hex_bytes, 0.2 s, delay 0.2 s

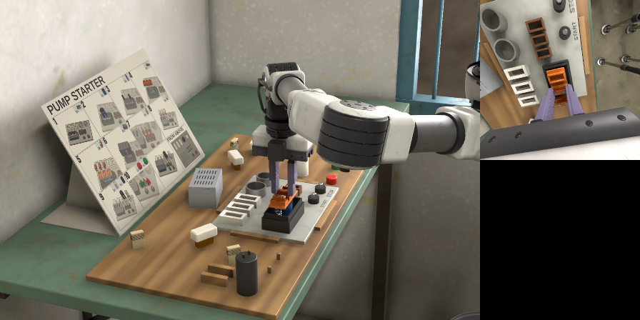R 68 696 1412, 1 100 0, 93 0 -37, 23. Camera 791, -1 41 91, 100 3 0

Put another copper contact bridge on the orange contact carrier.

800800800800800800A83
